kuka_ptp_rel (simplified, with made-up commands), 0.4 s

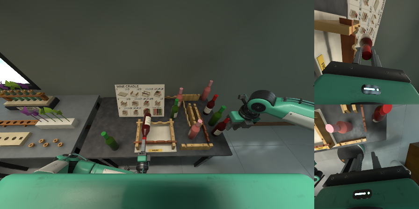R joints 82 84 -94 129 82 -81 -135, 401 -398 320, 0 0 -100, 1 -100 0, 29. L joints 26 29 -105 106 -69 -99 17, 387 85 149, 100 2 1, -1 0 100, 27. Torso joints 800. Base. Head 0 49. Camera 132 -2 827, 65 0 -76, 0 -100 0

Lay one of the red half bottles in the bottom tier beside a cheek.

R: PTP_REL {A1 0.11, A2 0.01, A3 0.10, A4 0.06, A5 0.13, A6 -0.17, A7 0.03}
L: PTP_REL {A1 -3.78, A2 -1.43, A3 4.13, A4 -2.52, A5 -1.99, A6 -1.04, A7 -0.43}
L: GRIP(0.0)
SET_torso({t1 -1.1})
